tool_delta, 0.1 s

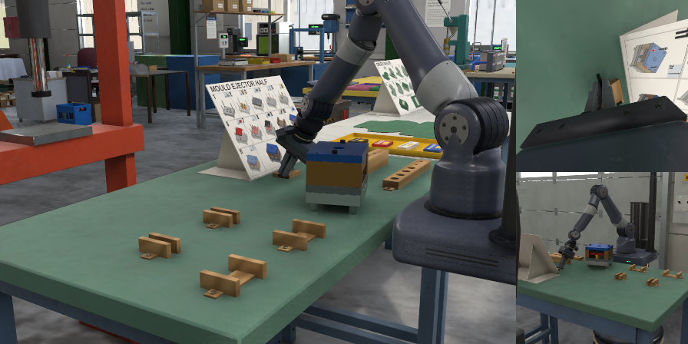R 70 374 1568, -37 86 36, -73 -51 46, 5. Base. Camera 1252, 0 23 97, 100 1 0

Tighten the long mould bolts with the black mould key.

R500498502500500500495
